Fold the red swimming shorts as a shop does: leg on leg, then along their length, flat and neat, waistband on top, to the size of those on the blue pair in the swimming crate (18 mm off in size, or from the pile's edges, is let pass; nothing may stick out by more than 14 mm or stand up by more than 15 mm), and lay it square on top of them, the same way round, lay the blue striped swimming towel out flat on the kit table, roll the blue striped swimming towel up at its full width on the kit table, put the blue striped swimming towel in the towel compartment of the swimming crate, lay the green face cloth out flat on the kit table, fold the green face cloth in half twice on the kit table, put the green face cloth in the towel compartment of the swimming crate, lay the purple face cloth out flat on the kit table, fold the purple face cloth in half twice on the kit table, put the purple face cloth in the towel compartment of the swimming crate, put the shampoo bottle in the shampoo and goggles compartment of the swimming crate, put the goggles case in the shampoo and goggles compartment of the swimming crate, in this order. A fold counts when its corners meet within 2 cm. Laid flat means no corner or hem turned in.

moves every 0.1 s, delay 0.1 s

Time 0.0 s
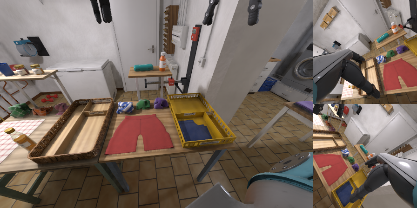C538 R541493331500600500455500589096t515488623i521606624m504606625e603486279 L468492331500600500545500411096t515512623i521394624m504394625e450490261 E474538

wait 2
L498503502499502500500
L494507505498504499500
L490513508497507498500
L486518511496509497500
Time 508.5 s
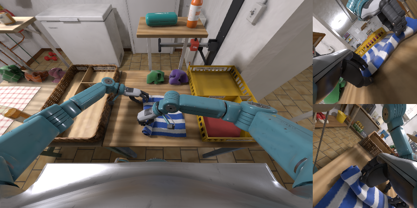C557 R485627305493600500400493500000t515540622i521556625m504554624e581576291 L477633345544590501410544500039t515480624i521426626m504426626e410577286 E500557

hold
Lt500503500
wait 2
L499501501t500503501
hold
Lt500504501
Lt500505500
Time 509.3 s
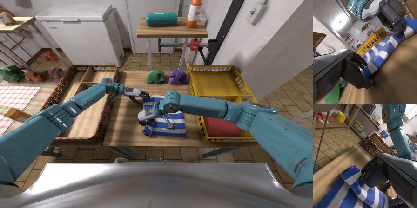C557 R485627305493600500400493500000t515540622i521556625m504554624e582576291 L477633345545589501411545500048t516484625i521421626m504421626e411578286 E500557

hold
L500502500500500501500t499500500i500503500m500503500
L501503500500500505500t500495499i500504499m500502499
L502504500500500509500t500489498i500507499m500503499
L504504500500500510500t500484497i500510498m500505499
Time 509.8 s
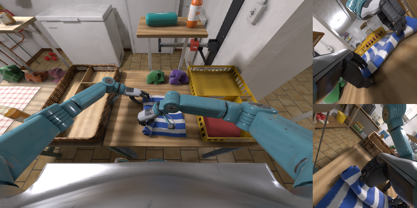C557 R485627305493600500400493500000t515540622i521556625m504554624e582576291 L477634345538592501408538500039t516479624i521426625m504424625e411576287 E500557

L504503500500500509500m500505499
L504502500500500503500t501489498i500508499m500506499
L504501499500500495500t499507502i500498501m500500501
L504501499500500491500t499505503i500500502m500503502
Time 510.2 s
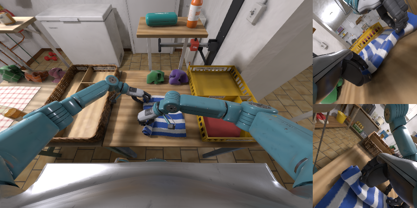C557 R485627305493600500400493500000t515540622i521556625m504554624e582576291 L478635345533594501406533500020t516466622i521434624m504429624e411575288 E500557

L503501500500500490500t499503502i500501501m500503501
L503502500500500490500t500498501m500505500
R500500500 L503502500500500490500t500496500i500505500m500506500
L502501500500500495500m500505500
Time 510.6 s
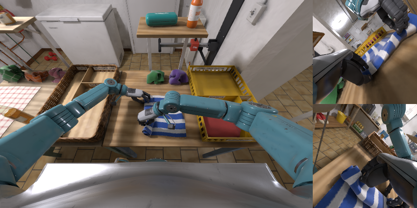C557 R485627305493600500400493500000t515540622i521556625m504554624e582576291 L480635345546589501411546500021t516470624i521434625m504432625e413579287 E500557

L503500499500500500500t499497500i500504500m500505500
L502499499500500502500t500499499m500502499
Lt500491497i500506498m500504498
Lt501484495i499510497m501506498
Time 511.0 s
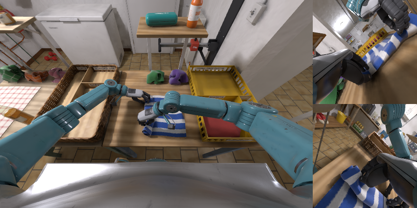C557 R485627305493600500400493500000t515540622i521556625m504554624e582576291 L481634345547588501412547499016t516468624i521438625m504437625e414579286 E500557

Lt501483495i499511496m501506498
Lt501488496
Lt501489496m500504499
hold
Li500510497
Lt500489496m500504499
hold
R500500500500500501500 L500500501500500501500t500488496
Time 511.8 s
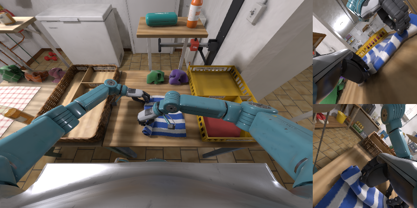C557 R485627305493600500400493500000t515540622i521556625m504554624e582576291 L481634345547588501412547499005t517461622i521441625m504441624e414579286 E500557

R501499500500500502500 L502496501500500508500i499511496m500504498e494490506
R502499500500500502500 L504492500500500515500e488482509
R502498500500500503500 L506489500500500518500m500505498
R503498500500500503500 L508489500500500518500
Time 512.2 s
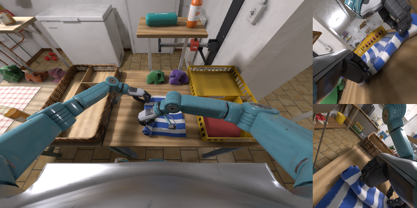C557 R485627305491600500400491500000t515540622i521556625m504554624e583576290 L482633345534594501406534500004t516460623i520442625m504441624e411573289 E500557

R505497500500500503500 L509489501500500518500t501487495
R506497499500500504500 L511489500500500518500
R508496499500500505500 L514489500499500518500
R512495499500500506500 L517490501499500517500
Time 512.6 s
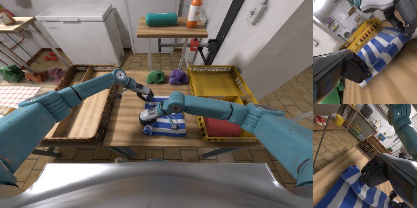C557 R487626305486599500401486500000t515540622i521556625m504554624e586576289 L484629345511599501401511499003t516461623i520442625m504443624e412567294 E500557

R515495499500500507500 L520491502500500517500
R517496499500500507500 L521494501500500518500
R518499499500500507500i499489496m500495498 L521498501500500517500i500510497
R519503499500500508500 L521502500500500516500
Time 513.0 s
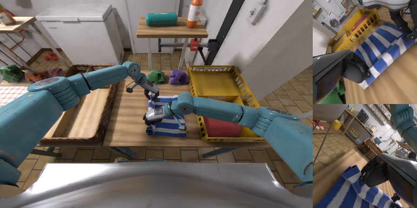C557 R492624304477597500403477500000t515540622i521556625m504554625e594576284 L491625346486599500401486499003t516461623i520443624m504443624e423559302 E500557

R520506499500500508500 L521505500500500516500
R520508500500500507500t502513496 L520506500501500515500t501485494i500510496m500503499
R518510500500500506500 L519508500501501513500
R516511500500500506500 L517509500500500512500
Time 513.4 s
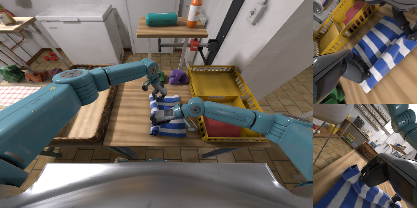C557 R500626304467594500406467500000t515540622i522556625m504554625e603575278 L499627346463593499407463499003t516462623i521443625m504444623e441556305 E500557

R515513500499500506500t502513495i499488495 L515511500500500511500
R513514500500500505500m501494498 L513512500501500510500
R508510500500500503500 L508508500
R503505500500500501500 L503503500500500502500
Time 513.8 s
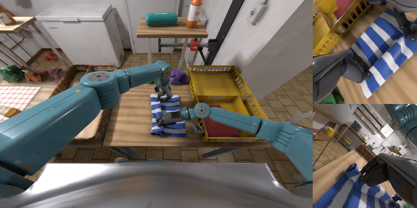C557 R506631304459591500409459500000t515540623i522556625m504555625e606578271 L504631346449586499414449499003t517462623i521444624m504444623e461556302 E500557

Rm500494497
hold
hold
hold
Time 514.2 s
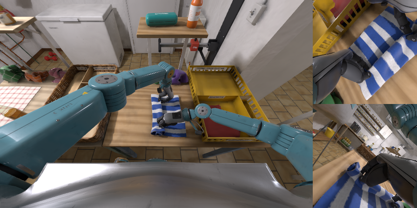C557 R507631304457590500410457500000t515541623i522556625m504555625e606578270 L505632346447585499415447499003t517462623i522444624m504444623e464556301 E500557

R504503500500500500500 L503502500500501496500
R507505500 L506503500500501492500
R509506500500500500500 L507504500500500491500
R509506499499500501500 L507504500500500491500
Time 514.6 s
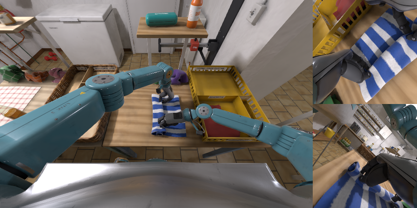C557 R508632304457590500410457500000t515541623i522556625m504555625e607578269 L507633346453588500412453500003t517462623i522443624m504444623e462557301 E500557

R507505500 L505503501500500494500
hold
Rt502514495
hold
R500503499500500498500 L500500500500500499500t500486495
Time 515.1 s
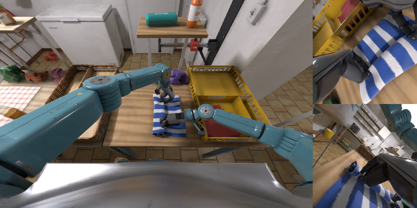C557 R510633304455589500411455500001t515540623i522556625m504556625e608579267 L509634346459591500409459500003t517461623i522443625m504444624e459558301 E500557

R500503499500499495500t501510497i498491497m500495498e501493509 L500500500500500495500t500490497i499508498m500502500
R501502500500499492500t500501500i499498499m500500499 L500499500500500491500t499500500i499501500m500497501
R501500501500500491500t500492501i499505500m500506500 L501498500500500489500t498507501i500496500m500494501
R502499500500500491500t500495501i500503500m500503501 L501497501500500489500t498506501i500497500m500496501
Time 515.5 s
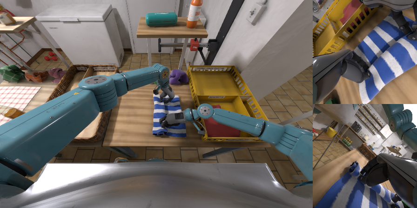C557 R511633304460592500408460499003t515539624i521557625m504556625e608576270 L509633346465594500406465500004t517462624i521442625m504443625e454559302 E500557

R500493499500500490500t500490500i500508500m501508501 L499492501500500490500t498509501i500493500m500494501
R497487499500500489500t500495500i500504500m501505501 L497487501500500490500i500497500m500498500
R495483499500500489500t500492500i500509500m501509500 L495483501500500490500t500508500i500495500m500495500
R493483499499500489500t500498500i500503500m500503500 L494484500499500490500t500502500i500499500m500498500
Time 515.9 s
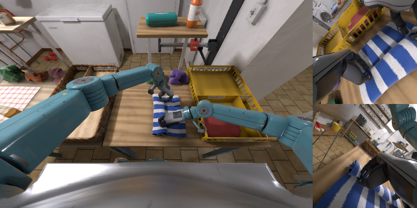C557 R511630304474596500404474500019t515530624i521564625m504564626e608571276 L509630346480598501402480499019t515471625i521436625m504436626e444561303 E500557

R487489499499500488500t500496500i500504500m499504500 L488491500499500489500t501503500i500496500m500495500
R481497499500500486500i500501500m499501500 L481499500499500486500t500501500i500498500m500498500
R476501499500500484500t500496500i500503500m500503500e467500528 L476502500500500485500t500503500i500495500m500496500
R474502500500500484500i500502500 L474503500500500485500t500501500i500498500m500498500
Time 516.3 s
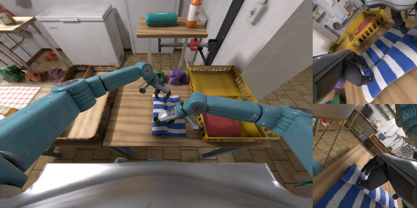C557 R506626303491600500400491500028t515526624i521569625m504569626e602569284 L505626346497600500400497499027t515475625i521433625m504432625e432563301 E500557

R473502499500500484500t500495500i500504500m500504500 L473503500500500485500t500505500i500495500m500495500
R474502499500500486500 L474503500500500486500
R483501499500500491500 L483502500500500491500
Ri500501500
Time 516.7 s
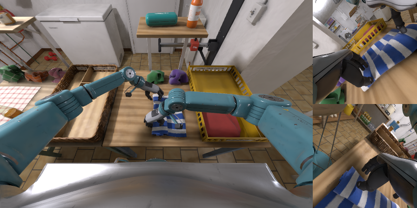C557 R496627303514599500401514500037t515521624i521573625m504573626e584569295 L495627346518598500402518499036t515478625i521428625m504428625e419570295 E500557

R500500499
hold
hold
hold
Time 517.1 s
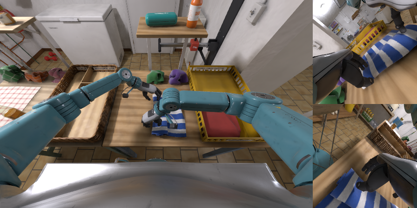C557 R495627303517599500401517500038t515520624i521573625m504573626e581569296 L494627346521598500402521500038t515480625i521427625m504427625e418571294 E500557

R507499501500500507500t501498500i500502500m500502500 L507499500500500507500t500502500i500498500m500498500
R514499501500500513500m500503500 L513498499500500513500
R519499501500500515500t500497500i500503500m500504500 L517497499500500516500t500503500i500497500m500497500
R519498501500500515500t500498500m500502500 L517497499500500516500
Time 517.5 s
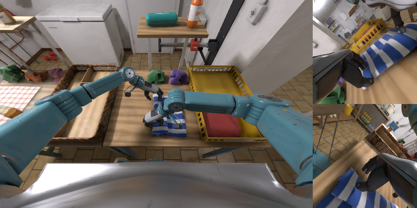C557 R497626303508600500400508500041t515519624i521575625m504575626e588570292 L496627346512599500401512500041t515481625i521425625m504425625e421569296 E500557

R519498501500500516500t500495500i500505500m500504500 L518497499500500516500t500505500i500496500m500496500
R521499501500500516500t500498500i500502500m500502500 L519498498500500516500t500502500i500498500m500498500
R524499501500500516500t500493500i500507500m500507500 L521497498500500517500t500507500i500494500m500494500
R523499502500500515500t500498500i500502500m500502500 L521498499500500516500t501502500i500498500m500498500
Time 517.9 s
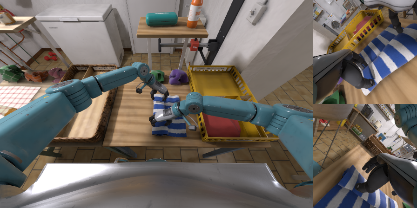C557 R505626303485599500401485499049t515515624i521579625m504579626e602570283 L503626345489599500401489500048t515485625i521422625m504422626e432562302 E500557

R516505503500500513500t500494500i500505500m500505500 L515504499500500514500t501506500i500494500m500494500
R508511503500500511500t500498500i500501500m500501500 L507510499501500511500t500502500i500498500m500498500
R503514502500500509500t500495500i500504500m500504500 L503514499501500510500t500505500i500495500m500495500
R501514501501500508500t500497500 L503514499500500509500
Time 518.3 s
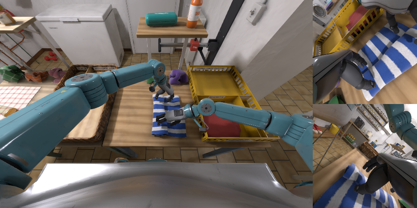C557 R511627305466594499406466500059t515510624i521583626m504584626e610571274 L508627345468595500405468499058t515490625i521417625m504416626e447558304 E500557

R496509501501500506500 L499509498500500506500
R490504500 L494504499
R486501500500500500500 L490501501e490497503
R486500500 L490500500
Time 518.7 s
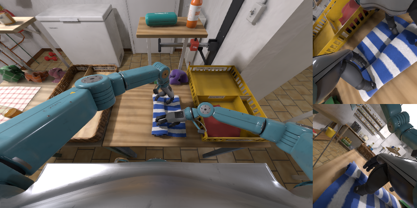C557 R509631305458591500409458500064t515507624i521586626m504586626e608576271 L507631345460592500408460499064t515493625i521414625m504413626e452559303 E500557

R488499500e493499510 L491500500
R488500500 L491500500
R487500500 L490500500
R488500500 L491499500
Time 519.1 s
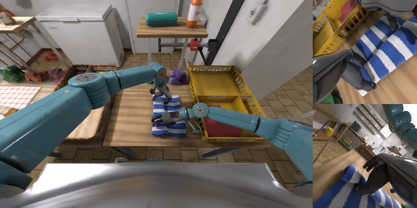C557 R504631305459591500409459500064t515507624i521586626m504586626e605576275 L503631345460592500408460499064t515493625i521413625m504413626e448558304 E500557

R493499500 L494500500
R497500500
L500500500
hold
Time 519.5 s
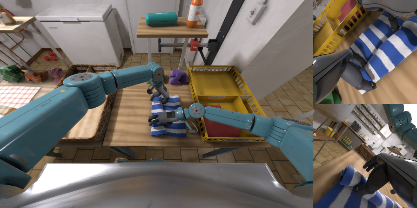C557 R500631305459591500409459500064t515507624i521586626m504586626e603577276 L501631345460592500408460499064t515493625i521413625m504413626e445558304 E500557

hold
hold
R504501500500500503500t500506500i500495500m500495500 L503501500500500502500t500495500i500505500m500505500
R508501500500500506500t500508500i500493500m500492500 L506501500500500505500t500496500i500503500m500502500
R510502500500500508500t500512500i500489500m500489500 L508501500500500507500t500499500m500502500
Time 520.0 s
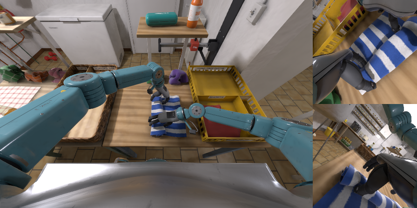C557 R501631305457590500410457500062t515508624i521585626m504585626e603577275 L501631345459591500409459499063t515492625i521414625m504414626e446558304 E500557

R508502500500500508500t500504500i500498500m500499499 L507501500500500506500t500496500i500505500m500505500
R504502500500500501500t500499500i500499500m500498500 L503501500500500499500
R500502500500500492500t500503500i500495500m500495500 L499502500500500492500t500494500i500505500m500505500
R498502500500500487500i500495500m500495500 L497503500500500488500i500505500m500506500
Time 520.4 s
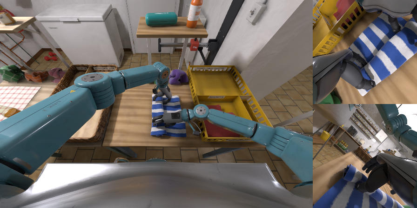C557 R503632305450587500413450500047t515516624i521578626m504578625e604581270 L503631345454589500411454499052t515487625i521420625m504420626e452557303 E500557

R498502500500500487500i500494500m500494500e498479525 L498503500500500487500t500496500i500505500m500506500
R498502500500500488500t500504500i500496500m500496500 L498503500500500488500t500496500i500505500m500505500
R498502500500500487500t500502500m500499500 L498503500500500488500t500499500i500501500m500501500
R496502499499500486500t501510499i500493499m500497499 L496503500500500487500t500493499i500505499m500503499
